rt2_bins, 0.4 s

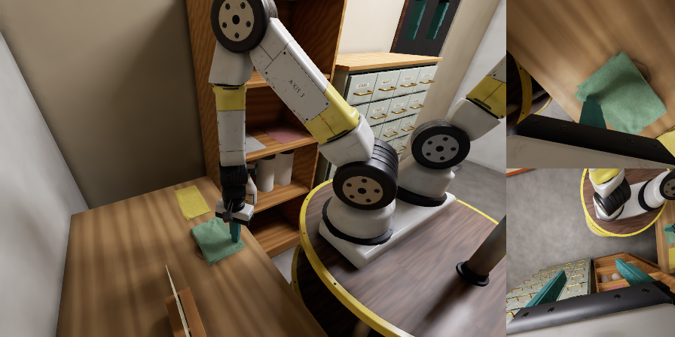R 295 -299 1350, 0 0 -100, 0 100 0, 110. L 324 363 767, 1 0 -100, 79 62 1, 0. Camera -147 581 1363, 73 -44 -53, -51 -86 1

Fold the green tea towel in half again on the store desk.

0 128 128 128 128 128 128 0 127 129 136 128 128 128 248
